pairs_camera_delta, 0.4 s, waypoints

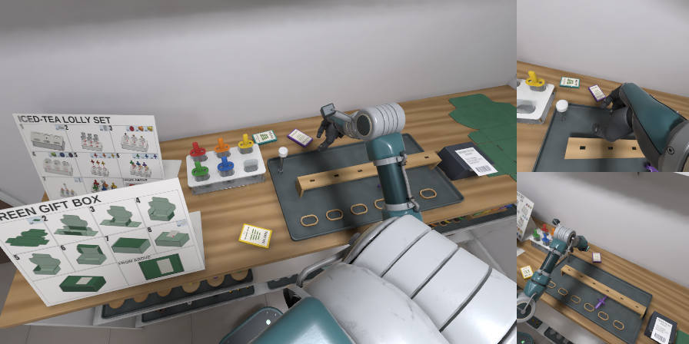R 186 -94 683, -30 51 81, 9 -83 56, 21, tips 15 22 125, 16 72 126, 7 44 74, -10 40 66, -21 39 60. Base. Head -34 54. Camera 1590, 0 -58 -82

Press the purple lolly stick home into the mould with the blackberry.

position x=+101 y=+22 z=+10 rotation rx=+1.4 ry=+10.8 rz=+22.9 grip=-1 thumb thumb_x=+0 thumb_y=+0 thumb_z=+0 index index_x=+0 index_y=+0 index_z=+0 middle middle_x=+0 middle_y=+0 middle_z=+0 ring ring_x=+0 ring_y=+0 ring_z=+0 little little_x=+0 little_y=+0 little_z=+0 | base forward=+0 left=+0 turn_left=+0.0
